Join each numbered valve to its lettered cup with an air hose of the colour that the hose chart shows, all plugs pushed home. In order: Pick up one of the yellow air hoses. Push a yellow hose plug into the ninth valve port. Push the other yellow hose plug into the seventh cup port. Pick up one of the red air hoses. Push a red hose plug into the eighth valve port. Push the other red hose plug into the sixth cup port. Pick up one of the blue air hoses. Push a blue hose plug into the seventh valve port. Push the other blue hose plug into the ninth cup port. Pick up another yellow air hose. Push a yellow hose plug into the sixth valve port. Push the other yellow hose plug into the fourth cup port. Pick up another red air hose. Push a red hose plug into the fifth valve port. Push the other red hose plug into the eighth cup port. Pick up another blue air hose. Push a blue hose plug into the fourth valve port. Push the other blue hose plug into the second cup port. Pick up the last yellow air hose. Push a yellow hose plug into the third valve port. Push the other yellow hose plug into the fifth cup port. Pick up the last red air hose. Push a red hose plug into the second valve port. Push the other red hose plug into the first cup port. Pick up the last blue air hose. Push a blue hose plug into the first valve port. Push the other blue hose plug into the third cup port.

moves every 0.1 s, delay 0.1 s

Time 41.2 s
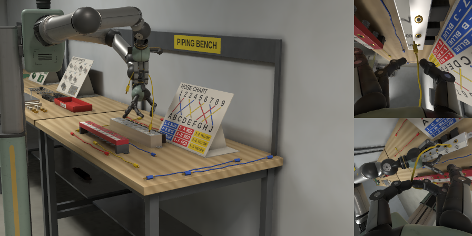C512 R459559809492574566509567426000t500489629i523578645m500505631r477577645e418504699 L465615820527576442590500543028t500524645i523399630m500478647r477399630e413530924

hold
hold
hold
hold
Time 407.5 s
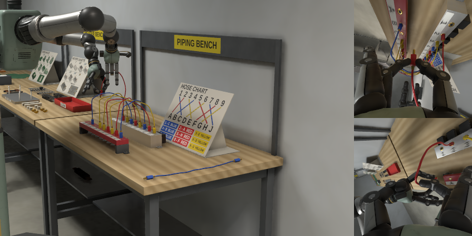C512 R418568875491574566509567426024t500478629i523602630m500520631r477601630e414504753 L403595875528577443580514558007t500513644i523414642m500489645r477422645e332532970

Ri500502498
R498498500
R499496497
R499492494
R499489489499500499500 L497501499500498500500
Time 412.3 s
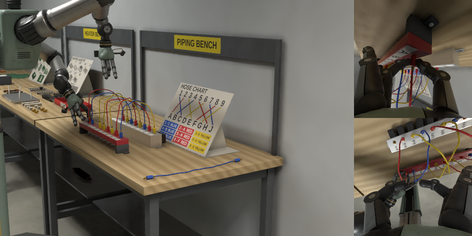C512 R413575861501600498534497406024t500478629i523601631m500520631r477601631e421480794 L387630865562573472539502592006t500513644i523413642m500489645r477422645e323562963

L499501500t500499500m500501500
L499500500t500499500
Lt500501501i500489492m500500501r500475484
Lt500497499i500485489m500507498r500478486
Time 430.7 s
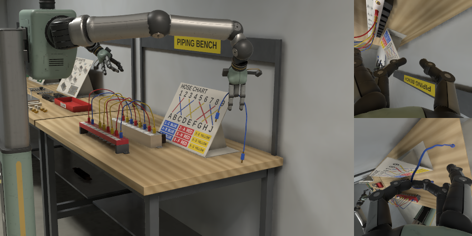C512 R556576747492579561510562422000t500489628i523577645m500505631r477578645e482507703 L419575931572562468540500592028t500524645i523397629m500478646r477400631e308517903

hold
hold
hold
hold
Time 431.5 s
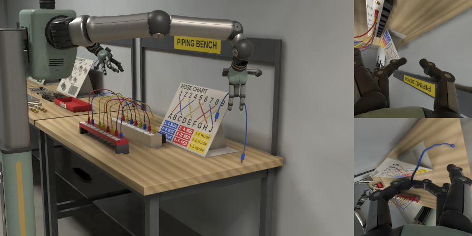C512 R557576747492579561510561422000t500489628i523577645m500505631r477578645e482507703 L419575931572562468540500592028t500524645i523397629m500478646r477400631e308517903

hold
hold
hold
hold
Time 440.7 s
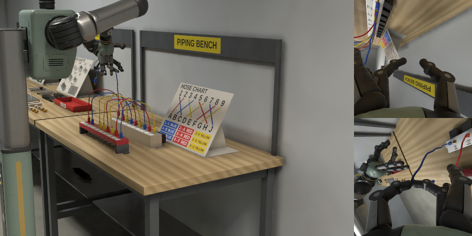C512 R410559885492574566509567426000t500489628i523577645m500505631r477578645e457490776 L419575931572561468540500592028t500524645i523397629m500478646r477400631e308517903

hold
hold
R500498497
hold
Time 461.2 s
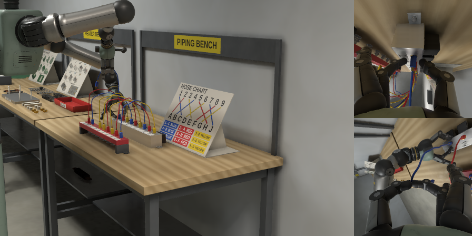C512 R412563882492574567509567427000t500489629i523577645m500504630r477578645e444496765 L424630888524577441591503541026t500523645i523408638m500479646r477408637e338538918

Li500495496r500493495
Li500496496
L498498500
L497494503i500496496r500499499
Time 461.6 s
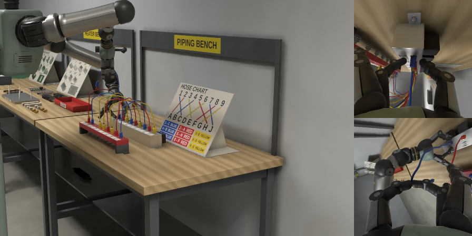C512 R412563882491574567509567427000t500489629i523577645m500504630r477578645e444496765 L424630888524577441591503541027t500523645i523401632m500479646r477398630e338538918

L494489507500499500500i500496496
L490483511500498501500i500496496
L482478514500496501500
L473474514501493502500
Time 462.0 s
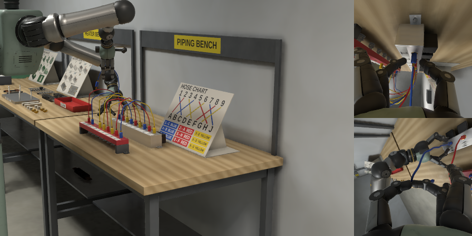C512 R412563882491574567509567427000t500489629i523577645m500504630r477578645e444496765 L422626892525577441590504543028t500523645i523402633m500478646r477398629e335536921

L466473513501490503500
L462471509501487504500i500496496
L460468505501485505500
L463464500501484505500
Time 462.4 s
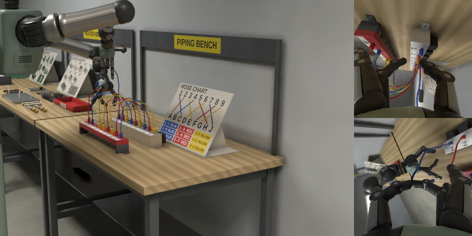C512 R412563882491574567509567427000t500489629i523577645m500504630r477578645e444496765 L408615897530579447582507556028t500523645i523402633m500478646r477398629e315531932

L466461495501484506500e459482510
L470459492502484506500i500496496
L475458488502484506500
L482458484501484506500
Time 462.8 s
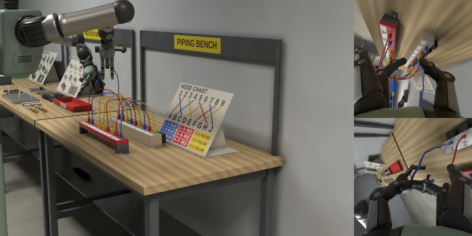C512 R411563882491574567509567427000t500489629i523577645m500504630r477578645e444496765 L394598896536583457565511575028t500523645i523402634m500478646r477398629e295524937

L490460481501484505500
L497464479501486505500i500496496
L501471481501489504500
L503480486501493503500
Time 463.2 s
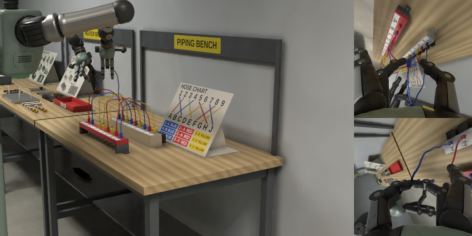C512 R411563882492574567509567427000t500489629i523577645m500504630r477578645e444496765 L389581889539586468544513589028t500523645i523403634m500478646r477398629e292517938

L502489491500496501500
L500495496
L499498499500500500500i500496497
hold
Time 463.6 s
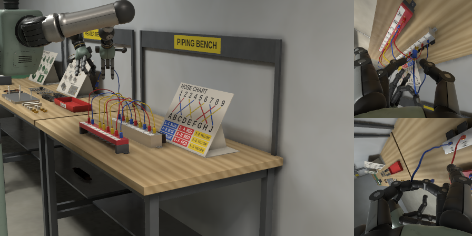C512 R412563882491574567509567427000t500489629i523577645m500504630r477578645e444496765 L390575885539587471537514592028t500523645i523403634m500478646r477398629e295514937

hold
Li500496496
hold
Li500496497
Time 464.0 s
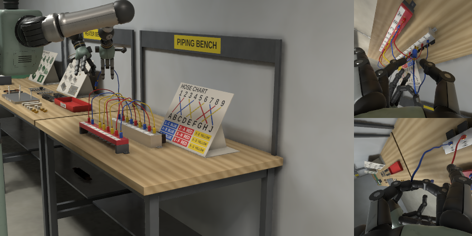C512 R412563882492574567509567427000t500489629i523577645m500504630r477578645e444496765 L390575886539587471537514592028t500523645i523400632m500478646r477398629e295514937

Li500498498
Li500497497
hold
hold
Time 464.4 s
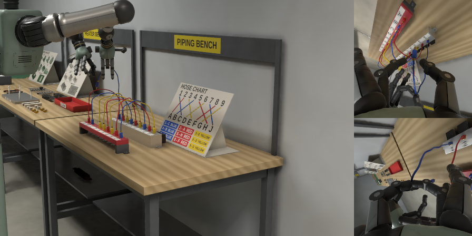C512 R412563882492574567509567427000t500489629i523577645m500504630r477578645e444496765 L390575886539587471537514592028t500523645i523399630m500478646r477398629e295514937

hold
L500499498
hold
hold
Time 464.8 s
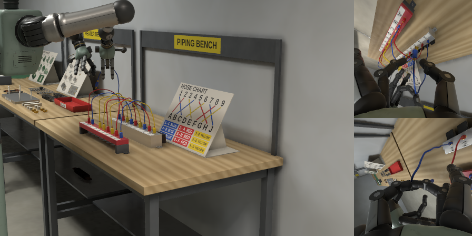C512 R412563882492574567509567427000t500489629i523577645m500504630r477578645e444496765 L390575885539587471537514592028t500523645i523397629m500478646r477398629e295514937

hold
hold
hold
hold
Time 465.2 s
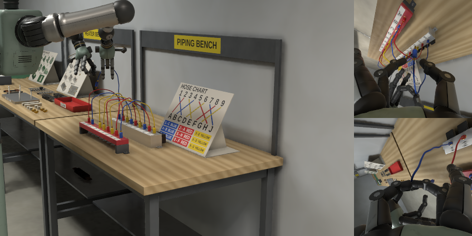C512 R412563882492574567509567427000t500489629i523577645m500504630r477578645e444496765 L390575885539587471537514592028t500523645i523397629m500478646r477398629e296514937

hold
hold
hold
hold
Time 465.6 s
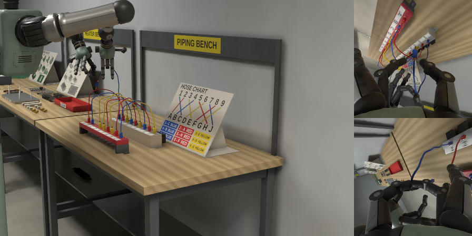C512 R412563882492574567509567427000t500489629i523577645m500504630r477578645e444496765 L390575885539587471537514592028t500523645i523397629m500478646r477398629e295514937

hold
hold
hold
L501501499499504500500
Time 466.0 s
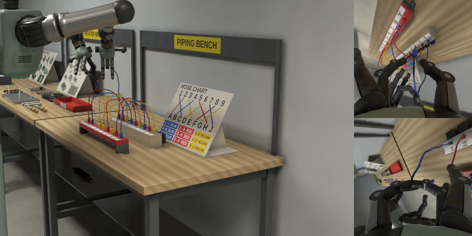C512 R412563882492574567509567427000t500489629i523577645m500504630r477578645e444496765 L390575885539587471537514592028t500523645i523397629m500478646r477398629e295514937

L503502499498508499500
L505504500498512499500e506501500
L506506501497516499500e509499500
L507506502497517499500e513503499
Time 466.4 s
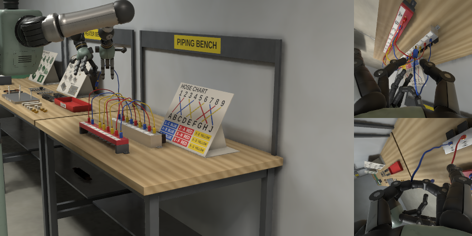C512 R412563882492574567509567427000t500489629i523577645m500504630r477578645e444496765 L391577885536586465547515587028t500523645i523397629m500478646r477398629e297514937

L507506501497517498500e514504499
L507507499497516498500
L507507497497513499500
L506508494498508500500
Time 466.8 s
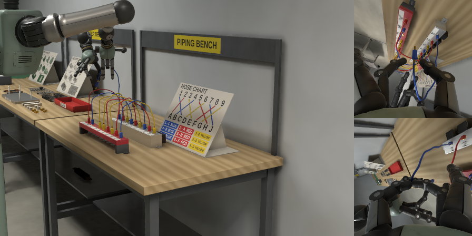C512 R412563882492574567509567427000t500489629i523577645m500504630r477578645e444497765 L394580886527584453568518571028t500523645i523397629m500478646r477398629e302515936

L505508492t500499500m500501500
L504506492t500495500m500504500
L502505493t500492500m500508500
Lt500496500m500504500
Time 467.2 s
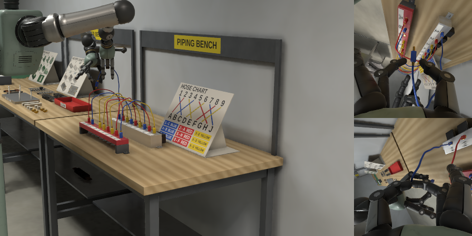C512 R412563882492574567509567427000t500489629i523577645m500504630r477578645e444497765 L397583884524583449573519565025t500522645i523397629m500480646r477397629e307517935

Lt500496500m500504500
Lt500499500m500501500
Lt500494498i500502502m500509497r500502502
Lt500499500i500500501m500501500r500500499
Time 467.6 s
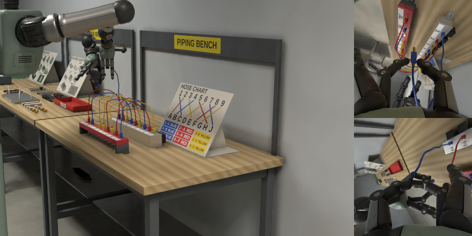C512 R412563882492574567509567427000t500489629i523577645m500504630r477578645e444497765 L397584883524583449573519566015t500517645i523397629m500485646r477397629e307517935

Lt500497501m500502501
Lt500493498i500501501m500511496r500501501
Lt500483492i500504503m500526486r500502502
Lt500476486i500506505m500536476r500504503
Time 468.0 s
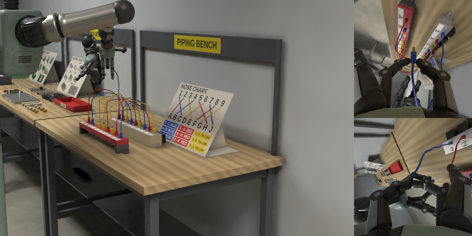C512 R412563882492574567509567427000t500489629i523577645m500504630r477578645e444497765 L397584883524583449573519566010t500515645i523398630m500488646r477401632e307517935

Li500508506m500534478r500507505
Lt500476487i500506504m500535478r500507505
Li500503502r500507505
Lt500477488i500501500r500507504
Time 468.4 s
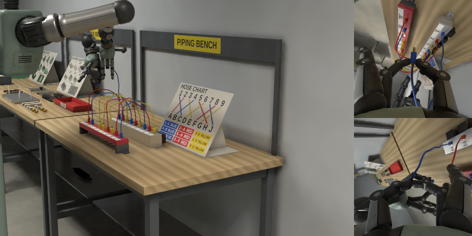C512 R412563882492574567509567427000t500489629i523577645m500504630r477578645e444497765 L397584883524583449573519566006t500513643i523410639m500489645r477407637e307517935

Lr500507504
hold
Rt500500499i500507497m500499498r500507497 Lm500536477r500506503
Rt500494500i500514492m500508500r500514492
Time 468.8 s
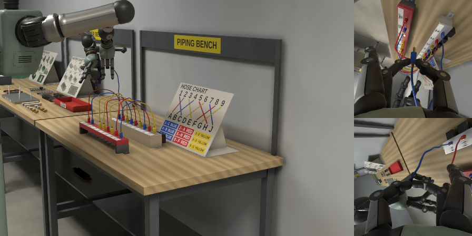C512 R412563882492574567509567427000t500489629i523577645m500504630r477578645e444497765 L397584883524583449573519566006t500513643i523416643m500489645r477415642e307517935

Rt500490501i500520487m500515500r500518489 Lr500505502
Ri500516489r500514491 Lr500504502
Rt500494500r500510493
Ri500505496m500504500r500508494
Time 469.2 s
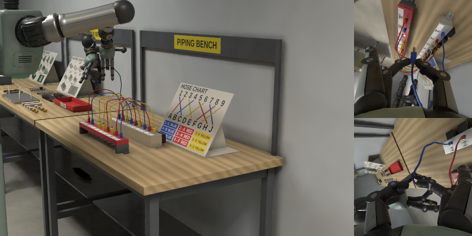C512 R412563882492574567509567427017t500482629i523596634m500516630r477595635e444497765 L397584883524583449573519566006t500513644i523416643m500489645r477421644e307517935

Ri500504497
hold
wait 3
R499498498
R500495495
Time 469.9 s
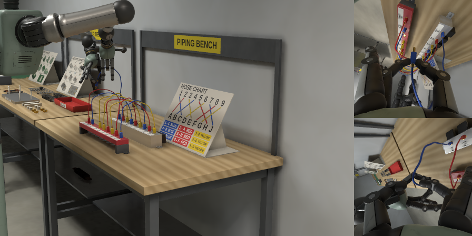C512 R412563882492574567509567427024t500479628i523602629m500520630r477603629e444496765 L397584883524583449573519566006t500513644i523416643m500489645r477422645e307517935

R501492492
R502489484499500500500 L497503497501498499500
R505487475497500500500 L493508494501496499500
R510489466493500499500e497487477 L487515491501492498500
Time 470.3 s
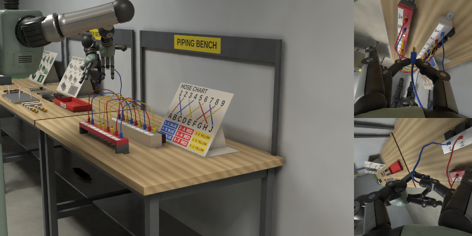C512 R412560879491574566509567426024t500479629i523602629m500520630r477603629e444495761 L397585883525583450572519567006t500513644i523416643m500489645r477422645e307518936

R514494460490500498500e496486476 L483522488501489497500
R518500456488500498500e496490476 L478528486501486497500
R520505455486500499500e496493479 L476531485501484496500
R522507453485500499500e496494482 L475533484502482496500
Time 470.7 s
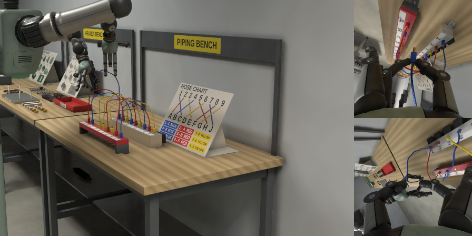C512 R419558862493582556510557418024t500479629i523602629m500520630r477603629e442490749 L390594878535583456562515577006t500513643i523416643m500489645r477422645e297524937

R522508453485500498500e496494484 L476533483502483496500
R522508452485499498500e495494487 L480530479501483496500
R522508452485499498500 L484526474501483496500
R522508453485500498500 L491519469502483496500
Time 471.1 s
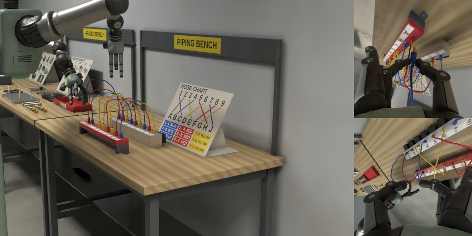C512 R428561841495593537512538408024t500479629i523602629m500520630r477603629e440488740 L381609871549581469540511591006t500513643i523416643m500489645r477422645e286534936

R522509453484500498500e495490494 L497514464502483496500
R522509453484500498500e493484496 L502510461502482496500
R522508454485500498500e491481497 L505508460502482496500
R519506459487500498500e493486499 L509504465502483497500
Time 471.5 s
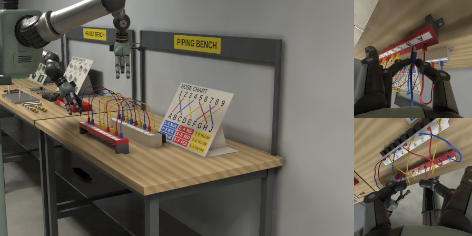C512 R438565821497599516512517402024t500479629i523602629m500520630r477603629e437484736 L379615856560579486515507599006t500513643i523416643m500489645r477422645e294548932

R515505466489500498500e497493500 L514501472502484497500e546542467
R510504476492500498500e499496502 L520497481501486496500e525557455
R505502486495500499500e499496503 L523495490501488497500e505569442
R502500492497500499500e499495504 L523495497502489498500e492569433
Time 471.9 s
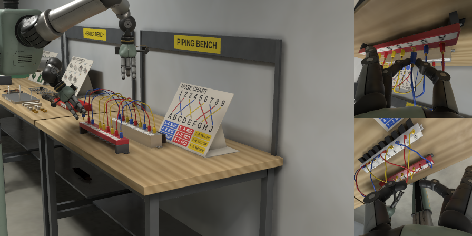C512 R446568806500600501512501401024t500479629i523602629m500520630r477603629e435481734 L386616844565576502492505600006t500513643i523416643m500489645r477422645e311568917

R500499495498500499500 L522499501502490498500e502536458
L521506503501492499500e521497495
R499499501499500500500 L519510503501495499500e536466523
L512515503e540450533
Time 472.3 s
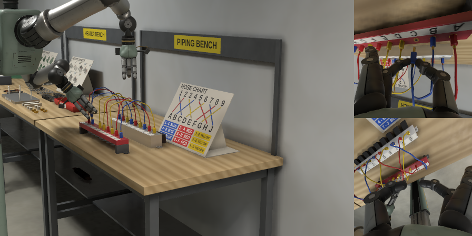C512 R446568803500600498512498401024t500479629i523602629m500520630r477603629e435480734 L396616843566574512478504598006t500513643i523416643m500489645r477422645e313583900

R499500501 L505514505
L500510504500500500500
L498505502
hold
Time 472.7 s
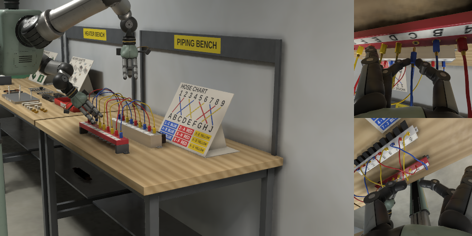C512 R447568803500600497512497401024t500479629i523602629m500520630r477603629e435479735 L400622844566574514476503597006t500513643i523416643m500489645r477422645e326566910

hold
hold
hold
hold
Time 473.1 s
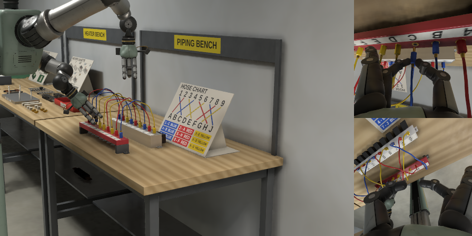C512 R447568803500600497512497401024t500479629i523602629m500520630r477603629e435479735 L400623845566574514476503597006t500513643i523416643m500489645r477422645e327565911

hold
hold
hold
hold
R498499501 L498499501
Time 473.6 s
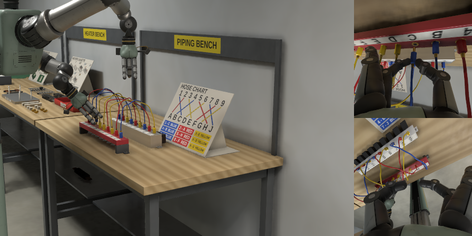C512 R447568803500600497512497401024t500479629i523602629m500520630r477603629e435479734 L400623845566574514476503597006t500513643i523416643m500489645r477422645e327565911

hold
hold
hold
L497500500
L497502500499500499500
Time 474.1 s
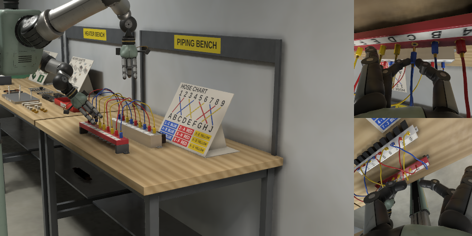C512 R447568803500600497512497401024t500479629i523602629m500520630r477603629e435479735 L400623845566574514476503597006t500513643i523416643m500489645r477422645e327565912

L497505501
L498507501
L499507500
L499507500
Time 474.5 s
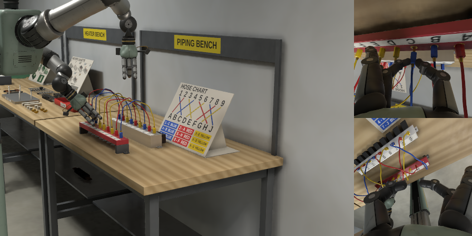C512 R447568803500600497512497401024t500479629i523602629m500520630r477603629e435479735 L399625845567573514476504597006t500513643i523416643m500489645r477422645e331558914

L497509500
L497511500
L498512500e513487498
L498514501e513488497
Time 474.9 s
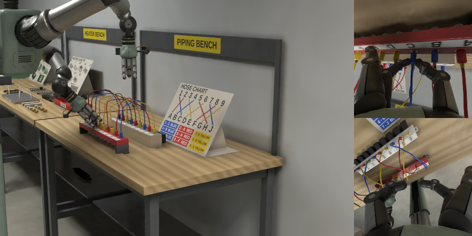C512 R446568803500600497512497401024t500479629i523602629m500520630r477603629e435479735 L399627845567573514476504597006t500513643i523416643m500489645r477422645e334554914

L498512501e509492498
L497511500e505497498
L497508500e501500499
L497504500t500479490i500495497m500533481e497504500
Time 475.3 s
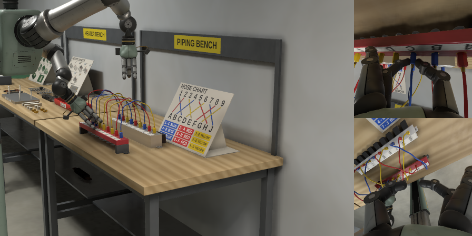C512 R446568803500600497512497401024t500479629i523602629m500520630r477603629e435479735 L400629845568572514476504597006t500512643i523416643m500489645r477422645e337551914

L498502500t500483492m500528485e496505500
L498500501t500486494m500524488e497503500
Lt500488495m500521490
Lt500489496m500518492
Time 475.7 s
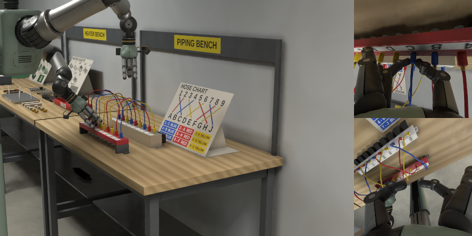C512 R447568803500600497512497401024t500479629i523602629m500520630r477603629e435479735 L399628845567573513476505597007t500513643i523412641m500489645r477422645e335553914

Lt500491496m500516493
Lt500492497m500515494
Lm500514494
Lt500496498i500496497m500509496r500494497
L498501500t500502500i500492494m500501499r500486492
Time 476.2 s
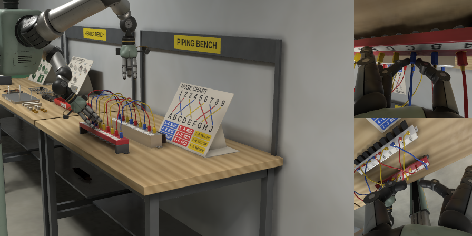C512 R447568803500600497512497401024t500479629i523602629m500520630r477603629e435479735 L399628845567573513476505597008t500513644i523411640m500488646r477422645e335553914

Lt500506501m500495501r500483490
Lt500506501i500487489m500494501r500484489
Lt500506501i500489491m500494501r500488491
Lt500506501m500497500r500492493
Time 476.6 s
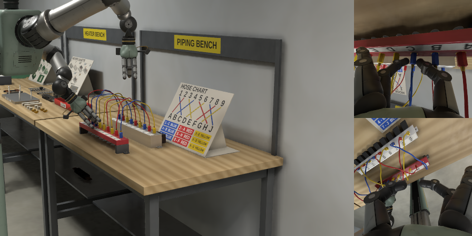C512 R447568803500600497512497401024t500479629i523602629m500520630r477603629e435479735 L399628845567573513476504597016t500517644i523404635m500483646r477404634e335553914

Li500496496m500499500
Lt500505501i500498498
L493497500m500501500
L486494499
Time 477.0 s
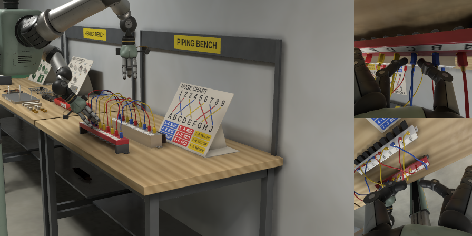C512 R447568803500600497512497401024t500479629i523602629m500520630r477603629e435479735 L399628845567573514476504597021t500519645i523398629m500481646r477398629e335554913

L479489496
L474486493t500502500m500497500
L476488494t500502500m500496500
L483492496
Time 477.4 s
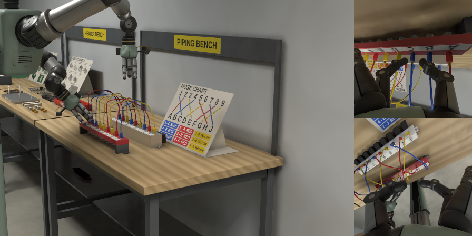C512 R447568804500600497512497401024t500479629i523602629m500520630r477603629e435479735 L390624843567574513476504597025t500523645i523397629m500481646r477398629e327561914

L492496498
L497498500
hold
L499499500
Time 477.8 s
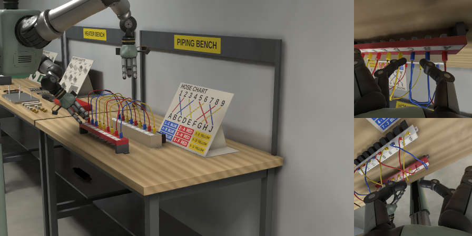C512 R447568803500600497512497401024t500479629i523602629m500520630r477603629e435479735 L387623842567573513476504597028t500524645i523397629m500478646r477398629e321566914

hold
hold
hold
hold
